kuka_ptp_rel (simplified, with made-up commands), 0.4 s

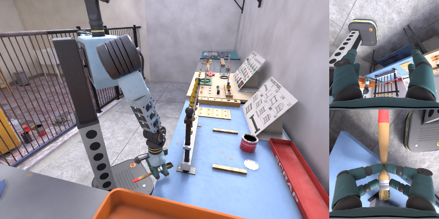R joints 47 112 -121 119 54 -22 -59, 93 -475 35, -2 0 -100, 7 100 0, 1, tips 19 -9 108, 19 8 108, -19 17 108, -19 -17 108. L joints 53 107 -60 107 -60 81 1, 339 438 304, 1 -38 -93, 100 3 0, 112, tips 18 66 131, 19 -66 131, -19 -66 131, -19 66 131. Torso joints 754. Base. Camera -113 -924 618, 44 77 -47, 86 -51 -3

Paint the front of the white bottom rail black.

R: PTP_REL {A1 2.89, A2 -5.25, A3 3.08, A4 3.37, A5 -1.61, A6 -8.76, A7 7.56}
R: GRIP(0.0)
L: PTP_REL {A1 0.01, A2 0.05, A3 -0.03, A4 0.03, A5 0.03, A6 -0.03, A7 -0.04}
